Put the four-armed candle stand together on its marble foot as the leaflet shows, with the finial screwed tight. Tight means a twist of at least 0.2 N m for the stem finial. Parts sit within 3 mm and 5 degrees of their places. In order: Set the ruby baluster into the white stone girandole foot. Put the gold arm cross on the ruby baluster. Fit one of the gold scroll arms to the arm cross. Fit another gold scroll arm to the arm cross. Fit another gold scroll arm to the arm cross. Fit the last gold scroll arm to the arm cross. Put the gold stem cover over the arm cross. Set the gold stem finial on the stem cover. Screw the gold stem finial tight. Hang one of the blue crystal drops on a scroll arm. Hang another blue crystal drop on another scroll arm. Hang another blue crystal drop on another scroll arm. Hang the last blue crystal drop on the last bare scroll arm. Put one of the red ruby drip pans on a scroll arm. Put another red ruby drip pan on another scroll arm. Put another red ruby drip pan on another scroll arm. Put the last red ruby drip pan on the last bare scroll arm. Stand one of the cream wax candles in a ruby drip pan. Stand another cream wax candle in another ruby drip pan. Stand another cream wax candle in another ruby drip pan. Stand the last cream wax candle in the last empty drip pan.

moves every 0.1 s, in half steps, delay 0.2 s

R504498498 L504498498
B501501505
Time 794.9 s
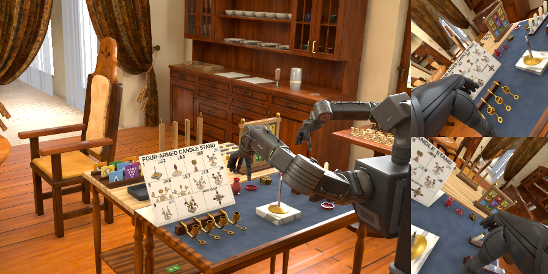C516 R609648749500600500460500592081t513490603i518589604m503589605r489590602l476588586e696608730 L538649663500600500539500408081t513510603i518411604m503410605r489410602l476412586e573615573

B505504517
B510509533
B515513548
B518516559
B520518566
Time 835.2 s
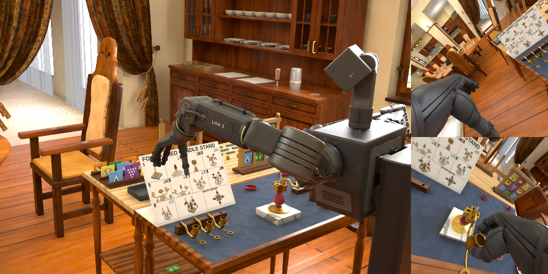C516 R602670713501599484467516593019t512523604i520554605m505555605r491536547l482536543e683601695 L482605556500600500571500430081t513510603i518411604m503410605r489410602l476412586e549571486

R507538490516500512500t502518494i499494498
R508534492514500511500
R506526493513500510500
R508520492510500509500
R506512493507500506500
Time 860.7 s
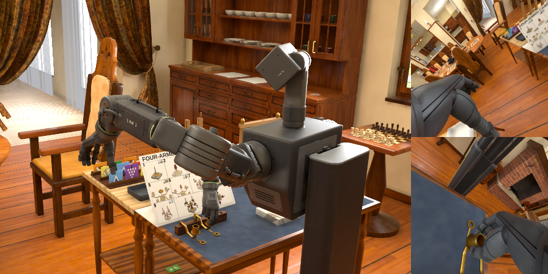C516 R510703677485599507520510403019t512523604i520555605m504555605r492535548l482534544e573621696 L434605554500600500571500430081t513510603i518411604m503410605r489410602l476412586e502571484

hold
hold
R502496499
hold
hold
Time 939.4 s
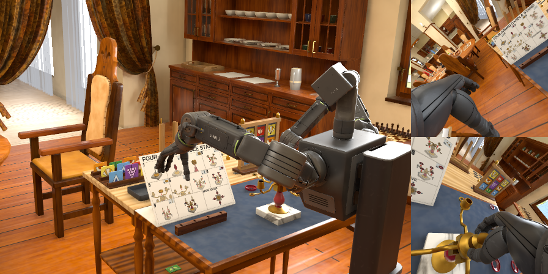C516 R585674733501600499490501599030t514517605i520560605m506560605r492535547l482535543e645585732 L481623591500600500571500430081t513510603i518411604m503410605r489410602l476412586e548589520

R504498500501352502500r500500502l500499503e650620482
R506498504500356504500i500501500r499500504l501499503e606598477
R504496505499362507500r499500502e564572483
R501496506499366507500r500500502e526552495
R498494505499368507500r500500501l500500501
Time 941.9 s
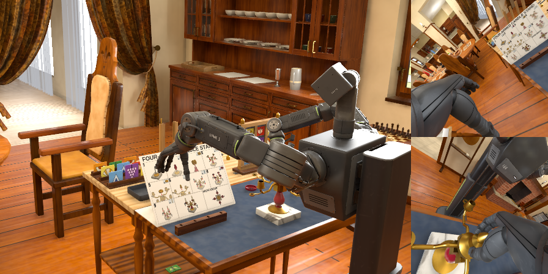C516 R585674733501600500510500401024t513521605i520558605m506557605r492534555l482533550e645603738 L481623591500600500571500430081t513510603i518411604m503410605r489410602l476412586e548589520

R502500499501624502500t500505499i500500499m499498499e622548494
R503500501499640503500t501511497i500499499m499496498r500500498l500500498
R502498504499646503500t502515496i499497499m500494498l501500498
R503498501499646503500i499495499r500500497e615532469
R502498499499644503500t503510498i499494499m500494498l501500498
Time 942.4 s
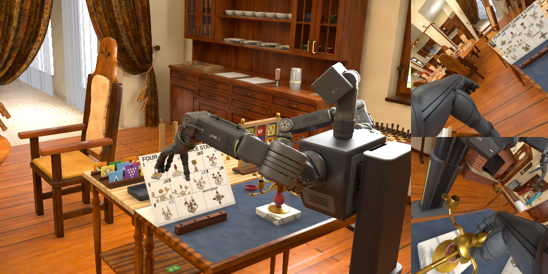C516 R585674733501600502454502411021t511522604i520556605m505555605r492534555l482533550e661608737 L481623591500600500571500430081t513510603i518411604m503410605r489410602l476412586e548589520

R501498497500642504500i499493499r500500498e581532471
R501498497500640504500r500500498l500500498
R501498497501640506500r500500498l500500498
R500496500502642505500
R500496500503646507500t504510497r500500498l500501498
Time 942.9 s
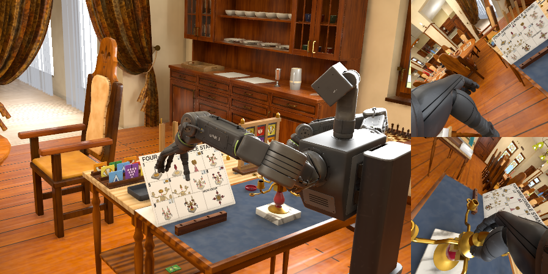C516 R585675733503600500400503491019t512524604i520556605m505555605r492534551l483533547e679613732 L481623591500600500571500430081t513510603i518411604m503410605r489410602l476412586e548589520

R498496501505648507500
R497498499504648505500e385464537
R495498498503640503500r500501499l500501499e346400528
R497496499504630500500e323352504
R501496502505628498500e312340476
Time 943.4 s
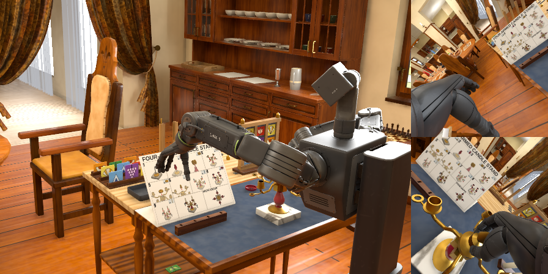C516 R586675733501600498439502579019t512524604i520556605m505554605r492533549l482534544e671613735 L481623591500600500571500430081t513510603i518411604m503410605r489410602l476412586e548589520

R502494504507634497500e316360454
R502494504507642495500t507511497r500501499l500501499e330392441
R502494504505646496500e349422435
R502494504504632498500e388456449
R502494504504590498500
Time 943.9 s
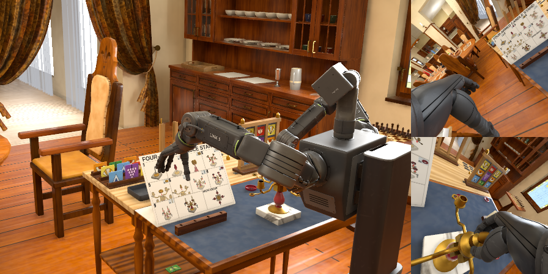C516 R585675733500600498527502596019t511524604i520556605m505554605r492535548l482535543e637587732 L481623591500600500571500430081t513510603i518411604m503410605r489410602l476412586e548589520

hold
R502496504
hold
Rm500497499r499501499
Rt504511498i499496499
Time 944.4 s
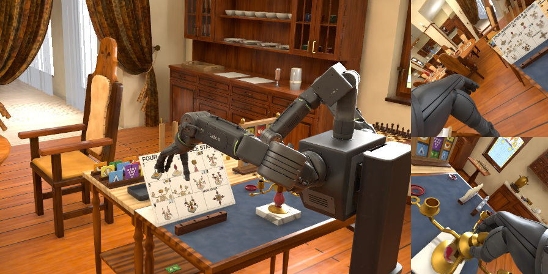C516 R586674733500600500576500565019t512523604i520555605m505553605r492535547l482535543e623581725 L481623591500600500571500430081t513510603i518411604m503410605r489410602l476412586e548589520

Rt502504499i500498499m500499499r500501500
R502498504500496500500t500499500i500501500m500500499r501499501
R502498504500462500500t500499500m500501500
R501498502500418500500t501499500i500502500m500502500e538492507
R500498500500380500500t501498500i500503500m500503500e570500520
R501498497501362502500t501497500i500504500m500504500e602518534
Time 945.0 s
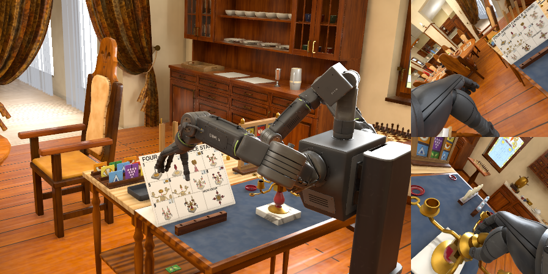C516 R585674733500600500573500568022t511521604i520556605m505555605r492535547l481536543e623581725 L481623591500600500571500430081t513510603i518411604m503410605r489410602l476412586e548589520

R503498497501356502500t500497499e637540543
R505498496501354502500e665564541
R503500497501354502500t500499500i500501500m500502500r500500502l500499502e685590532
R503498497501354502500t500500501r500498503e693614516
R504498498501354502500r499499505l500498504e682626496
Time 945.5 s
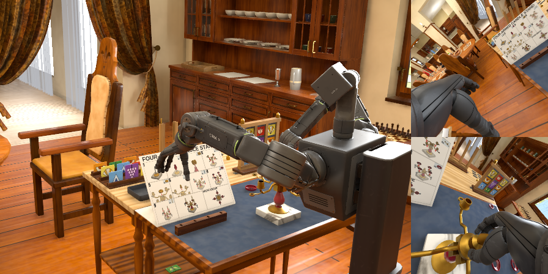C516 R585674734501600499492501600030t513517604i520560605m505559605r492535548l482536543e644585731 L481623591501600500571500430081t513510603i518411604m503410605r489410602l476412586e548589520

R505498502501354502500t500501500r499499503l500499502e656620482
R506498504502358504500r500499503l501498503e612600477
R503496507501364506500r500500502l501499503e571576482
R501496508501368506500r500500502e530552493
R501496506499366507500e496534506
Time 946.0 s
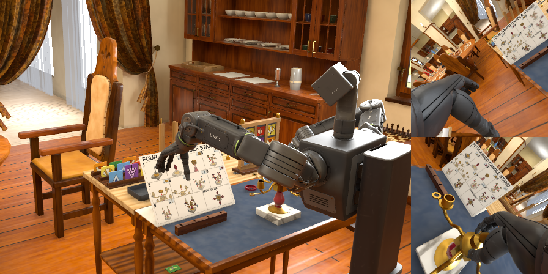C516 R585675732504600499411504545031t513517604i520561605m505561605r492533552l482533547e676607732 L481623591500600500571500430081t513510603i518411604m503410605r489410602l476412586e548589520

R499496503498362505500r500500501l500500501
R498494501496358506500
R497494497495354504500
R497494497493354503500e392490532
R497496497495356502500
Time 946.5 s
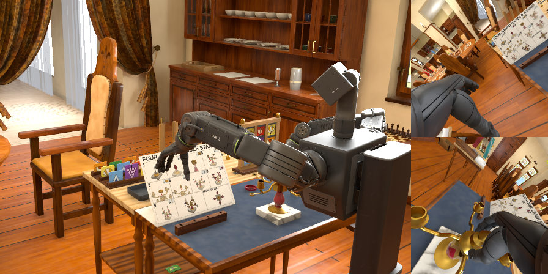C516 R586675734503600502412503453031t513517604i520561605m505561605r492533555l482532550e675614733 L481623591500600500571500430081t513510603i518411604m503410605r489410602l476412586e548588520

R496496495496362502500e375468520
R498498495496376500500e367430506
R499496498497414499500e394422497
R501494502499452498500
hold
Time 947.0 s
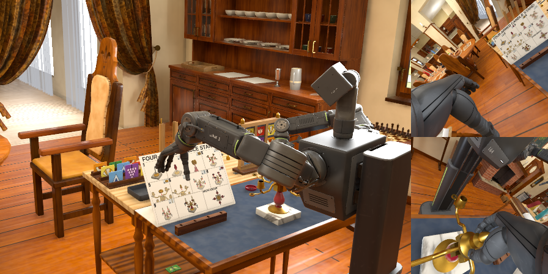C516 R585675733499600501490501401031t513517604i520561605m505561605r492533555l482532550e653610738 L481623591500600500571500430081t513510603i518411604m503410605r489410602l476412586e548589520

hold
hold
hold
R503500497t500505500i500495500m500495500
hold
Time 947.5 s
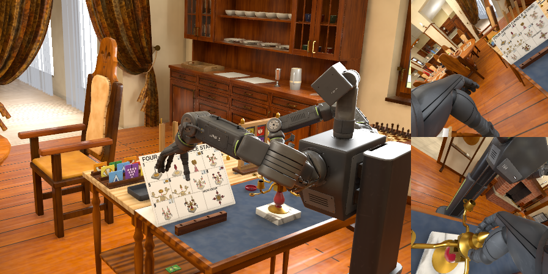C516 R585674733500600500511500401031t513517604i520561605m505561605r492533555l482532550e645603738 L481623591500600500571500430081t513510603i518411604m503410605r489410602l476412586e548589520

R505498496i500495500
R505498498500508500500t500504500i501500500m500495500
R504500498500546500500t500501500i500499500m501500500
R502500499500590500500t501505499i500497499m500498499r500501500e588536501
R502500499500624500500t502510497i499495499m500496498r500500498l500501498e620552495
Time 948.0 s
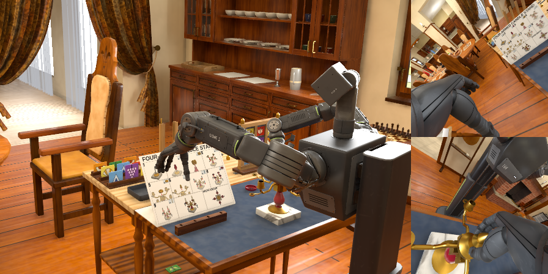C516 R585674733500600500508500400022t512522605i520557605m505556606r492533555l482532550e647603738 L481623591500600500571500430081t513510603i518411604m503410605r489410602l476412586e548589520

R504500500501640502500t502512497i499495499m500495498l501500498e633554485
R506498499499646503500r500500497l501500498
R504498498500648504500i499494499m500495499l501500498
R504498498500646504500i499493498m500494498r500500498e601528466
R504498498500644504500r500500498l500500498
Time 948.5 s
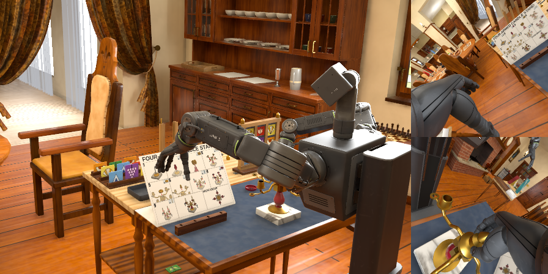C516 R585674733502600502437502422019t511524604i520556605m505555605r492533553l483533548e666610736 L481623591500600500571500430081t513510603i518411604m503410605r489410602l476412586e548589520

R503500497500640504500r500500498l500500498e554532478
R503500497500640504500 Le501496502
R501498497501642506500t504509498r500500498l500501498
R500498500502646505500
R500498500505648507500
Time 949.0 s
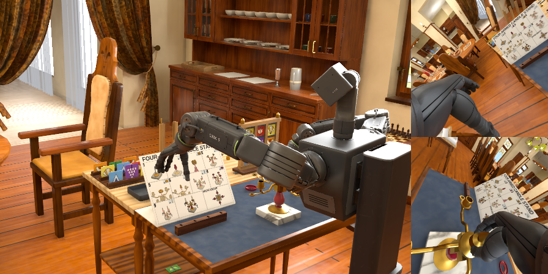C516 R585675733504600500401504511019t511525604i520556605m505555605r492533550l482533545e680615731 L481623591501600500571500430081t513510603i518411604m503410605r489410602l476412586e548589520

R497498497504648505500e382460539
R496498495503642503500i499492498r500501499l500501499e342396528
R499498498504634500500e318348504
R503496503506632499500e310336474
R504496505507638497500e315358452
